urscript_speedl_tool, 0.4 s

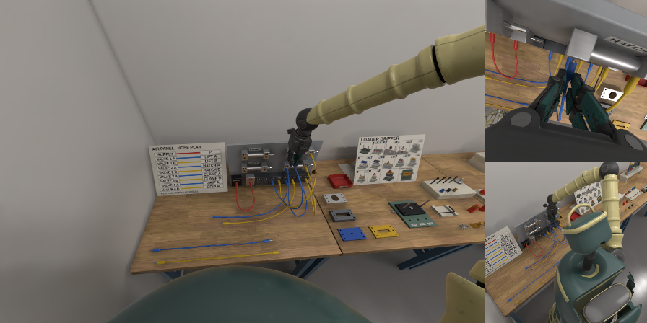R 243 531 577, -1 99 11, 100 0 7, 12. Head 6 43. Camera 812, 0 68 73, 100 0 0

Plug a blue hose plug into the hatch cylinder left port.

speedl(in_tool([0.007, 0.000, 0.000, 0.00, 0.00, 0.00]), a=5)
rq_move(255)
set_head([0.00, 0.00])
